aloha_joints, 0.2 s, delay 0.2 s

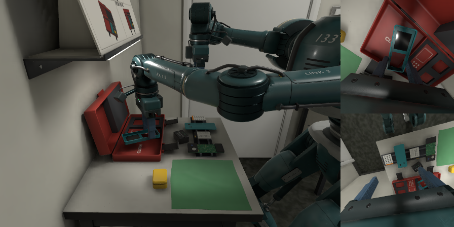R joints 96 35 -77 110 -80 104 -104, 401 -115 180, 0 0 -100, 0 100 0, 110. L joints 83 3 -82 54 80 -92 -105, 564 5 49, 0 0 -100, 40 -91 0, 49. Torso joints 307. Base. Camera 479 592 378, 2 -91 -42, -100 -2 -1
[1.457, 0.050, -1.435, 0.949, 1.402, -1.609, -1.838, 0.45, 1.673, 0.616, -1.345, 1.916, -1.391, 1.810, -1.810, 1.00, 0.307, 0.000, 0.000, 0.000]

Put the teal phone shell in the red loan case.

[1.458, -0.074, -1.441, 0.829, 1.393, -1.589, -2.117, 0.40, 1.674, 0.616, -1.344, 1.916, -1.391, 1.809, -1.810, 1.00, 0.307, 0.000, 0.000, 0.000]
